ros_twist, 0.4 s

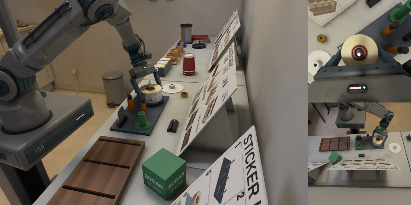R 375 372 821, 41 -20 -89, -42 -91 0, 110. Camera 745 -404 1235, -37 80 -48, 92 38 -6

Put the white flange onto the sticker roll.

twist: {linear: {x: 0.004, y: 0.016, z: 0.162}, angular: {x: 0.00, y: 0.00, z: 0.00}}
gripper: {position: 0.110}
